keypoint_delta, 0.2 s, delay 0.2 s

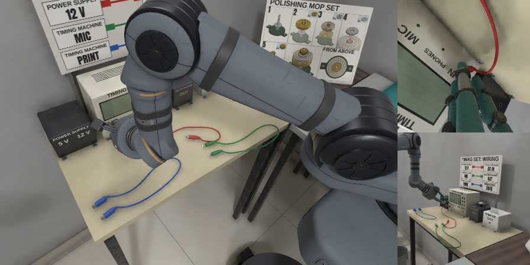R -201 570 501, -49 60 63, 37 80 -47, 24. Camera 633, 5 75 66, 100 -7 0

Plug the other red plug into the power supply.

R539483498486498490488498493
